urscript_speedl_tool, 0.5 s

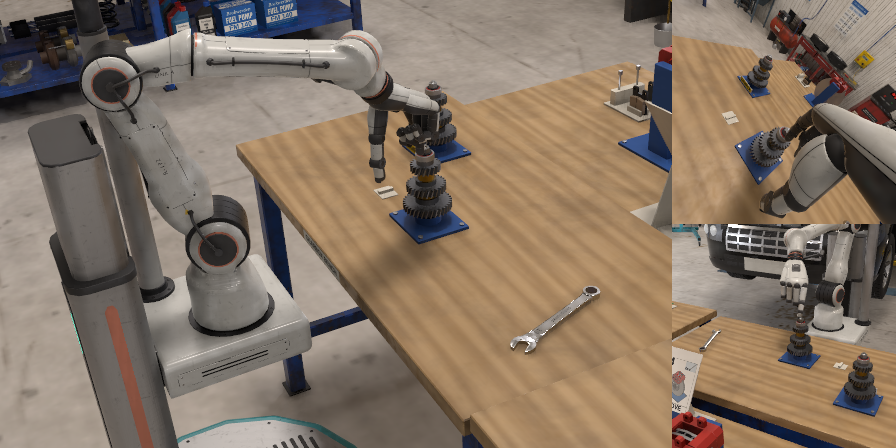R 51 808 1632, 0 100 1, 66 -1 75, 75, tips 21 0 177, 20 130 178, 9 62 105, -14 57 93, -30 55 85. Base. Camera 998, -5 50 86, 100 10 0

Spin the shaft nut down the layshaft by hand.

speedl(in_tool([0.016, 0.000, 0.000, 0.00, 0.00, 0.00]), a=5)
rq_move(114)
set_thumb([0.000, 0.000, 0.000])
set_index([0.000, 0.007, -0.002])
set_middle([0.000, 0.000, 0.000])
set_ring([0.000, 0.000, 0.000])
set_little([0.000, 0.000, 0.000])
set_base([0.000, 0.000, 0.000])
